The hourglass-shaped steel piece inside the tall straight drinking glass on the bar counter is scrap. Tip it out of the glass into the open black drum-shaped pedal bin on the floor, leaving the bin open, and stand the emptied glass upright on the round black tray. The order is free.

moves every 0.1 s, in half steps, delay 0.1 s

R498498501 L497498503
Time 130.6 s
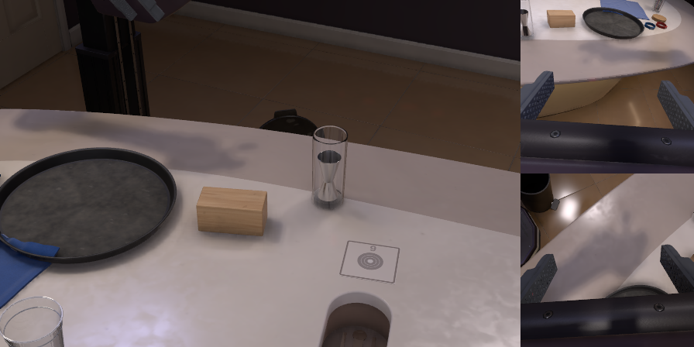C534 R438648608556583508556469424110e340616647 L536651682440528425421490560110e528643797

R500508497502504499500
R501522489503508495500
R506534479505516491500 L500500503
R513542471505522488500
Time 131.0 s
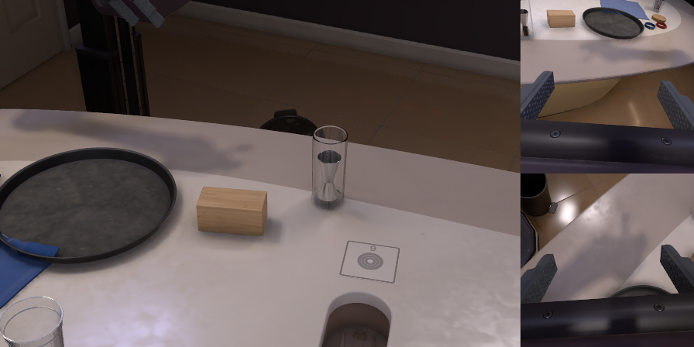C534 R439651606558581507552469420110e339619646 L536651683440528425421489560110e527643797

R523546468507526484500
R532546466509530482500
R534542466508530481500
R539538468508530481500
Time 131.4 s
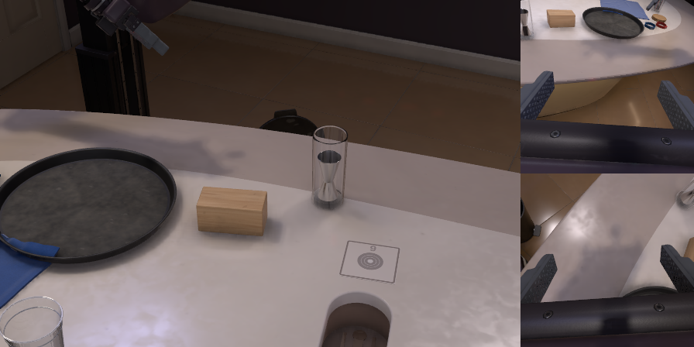C534 R445662598568573498530469410110e337628644 L536651682440528425421489560110e527643797

R543534467508532481500
R546534467508532481500
R547532466506530479500
R549530465505530478500
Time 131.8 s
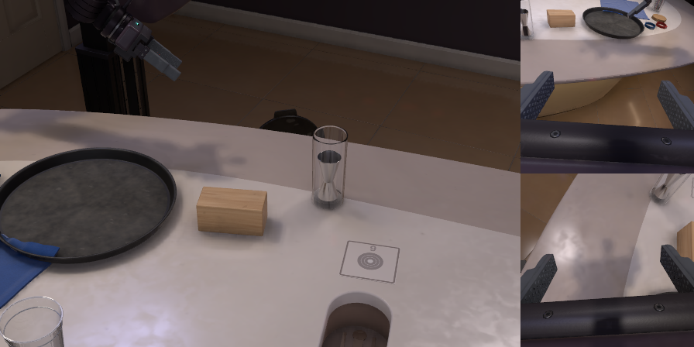C534 R455670590577563486504473404110e337635641 L536651683440528425421489560110e527643797

R550528466505530478500
R553526467505528478500
R557526466505528478500e527520454
R560526463502530477500
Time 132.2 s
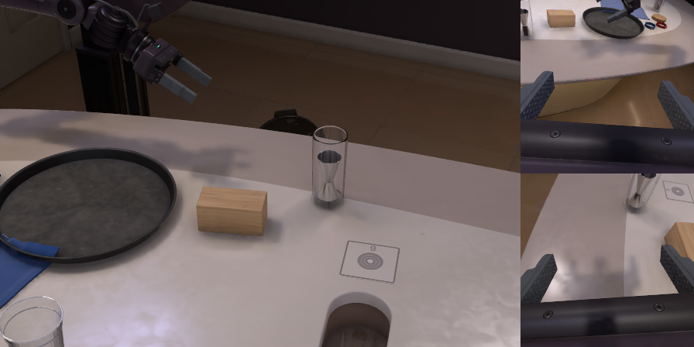C534 R467677582581551471479479405110e341638635 L536651683440528425421490560110e527643797

R562524459501530476500
R565524459502528475500
R569524458501528476500
R574524455501528476500
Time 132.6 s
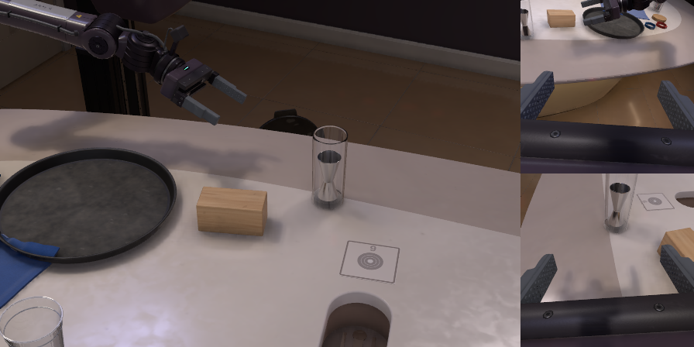C534 R482683573581537454455487411110e350642623 L536651682440528425421489560110e527643797

R580522452501526476500
R583520450498524476500
R580516452496520480500
R571510460499516486500
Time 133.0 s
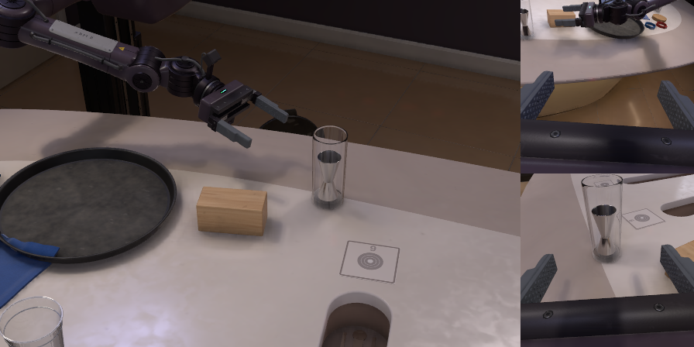C534 R500688561576523439438497422110e370647609 L537651682440528425421489560110e527643797

R553504470500510490500
R537500479e553506485
R521498488
R507496496
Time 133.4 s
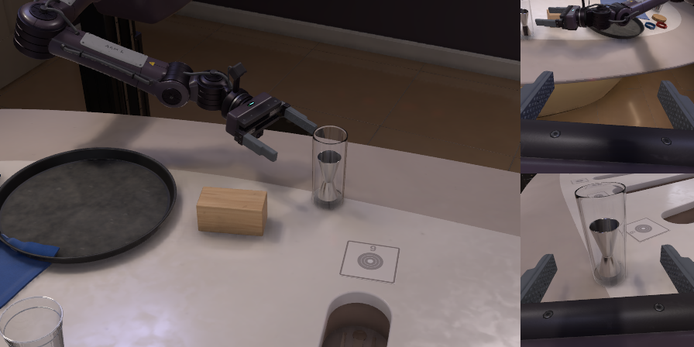C534 R511690554573518435433501425110e385650603 L537651682440528425421489560110e527643797

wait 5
R498496504
hold
hold
hold
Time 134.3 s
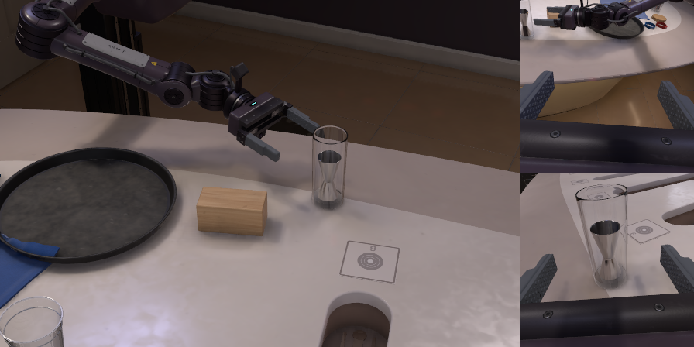C534 R511690554573518435433500425110e386650603 L537651682440528425421489560110e527643797

R506498495
R517502486
R529506476
R541508468
